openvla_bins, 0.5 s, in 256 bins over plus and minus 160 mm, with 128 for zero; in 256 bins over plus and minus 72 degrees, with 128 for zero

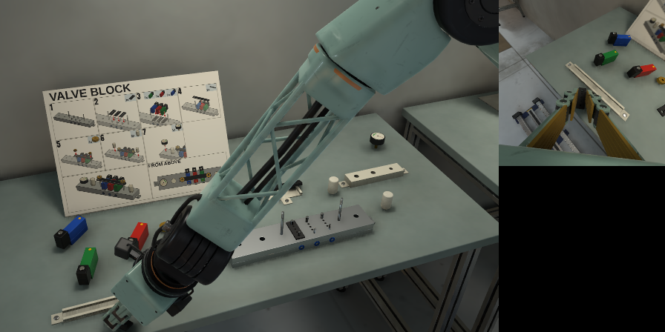R -243 275 956, -50 49 71, 52 -49 70, 21. Camera 823, 1 -81 -58

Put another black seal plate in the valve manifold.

192 83 147 127 140 135 0
